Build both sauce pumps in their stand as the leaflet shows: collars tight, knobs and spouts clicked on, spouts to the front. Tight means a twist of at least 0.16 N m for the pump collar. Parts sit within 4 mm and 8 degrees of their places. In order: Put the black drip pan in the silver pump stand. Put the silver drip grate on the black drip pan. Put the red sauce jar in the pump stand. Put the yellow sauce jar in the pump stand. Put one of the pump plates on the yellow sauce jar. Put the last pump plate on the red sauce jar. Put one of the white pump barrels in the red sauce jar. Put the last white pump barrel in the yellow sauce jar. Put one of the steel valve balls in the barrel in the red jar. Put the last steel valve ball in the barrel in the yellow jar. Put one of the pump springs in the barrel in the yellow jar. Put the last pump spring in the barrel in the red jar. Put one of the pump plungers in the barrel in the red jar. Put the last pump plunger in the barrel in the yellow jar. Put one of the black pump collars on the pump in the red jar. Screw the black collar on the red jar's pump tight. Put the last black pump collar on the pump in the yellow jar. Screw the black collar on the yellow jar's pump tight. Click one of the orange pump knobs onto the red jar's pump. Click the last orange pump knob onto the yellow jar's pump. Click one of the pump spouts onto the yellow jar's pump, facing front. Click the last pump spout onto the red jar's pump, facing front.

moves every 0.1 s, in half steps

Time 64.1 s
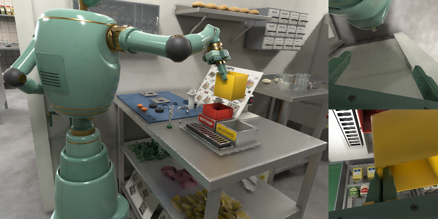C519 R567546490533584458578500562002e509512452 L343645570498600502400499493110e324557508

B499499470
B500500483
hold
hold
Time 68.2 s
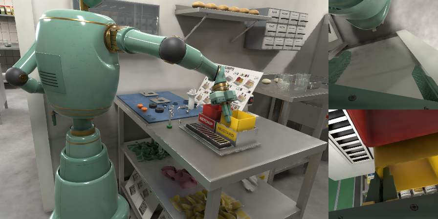C519 R570585464525584452588500547002e505513446 L347645573498600502400498500110e324557512

hold
hold
R498498502500500500514
R498498502500500500509
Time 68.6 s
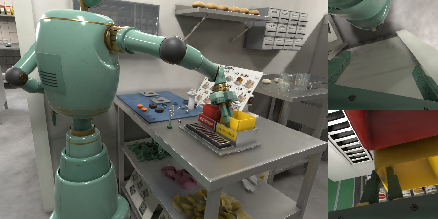C519 R570586464525584452588500547017e505513446 L347645573499600502400499500110e324557512

hold
R500500500
hold
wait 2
R500484500
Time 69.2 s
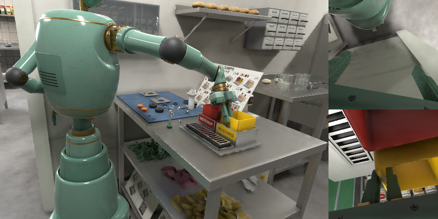C519 R570586464525584452588500547011e505513446 L347645573499600502400499500110e324557512

R498464502
R495440514e491500493
R490426533500498500503e496500494
R484444559504488504500
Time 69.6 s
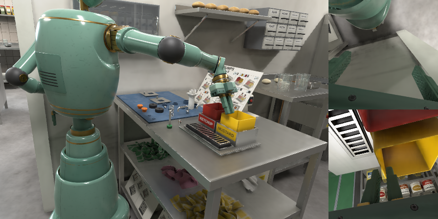C519 R569577466526584452588500547012e503513445 L347645573499600502400499500110e324557512

R475474582506478506503
R469494598506474506500
R463498605508472505500
R459502609509472507500e528498528
